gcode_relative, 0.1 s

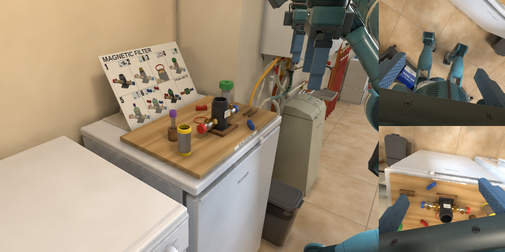R 358 -213 312, 0 0 -100, 0 100 0, 110. L 344 74 331, 0 0 -100, 0 -100 0, 110. Base. Camera 422 628 474, 26 -85 -45, -96 -29 0

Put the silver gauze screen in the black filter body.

M100 (base) 25.5 0.6 1.8
